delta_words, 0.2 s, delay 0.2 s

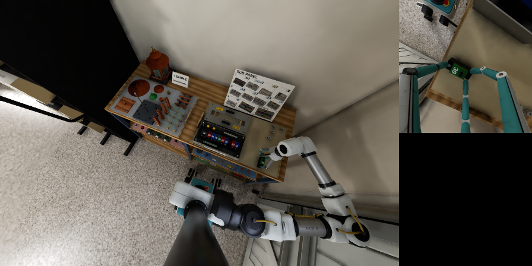R 437 921 178, 0 100 0, 40 0 92, 52, tips 0 -57 199, 17 10 200, -17 10 200. Base. Camera 990, -1 93 37, 100 1 0

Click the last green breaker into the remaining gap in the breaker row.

R right 0 close 34t500522500i488493499m510494500 B500500500
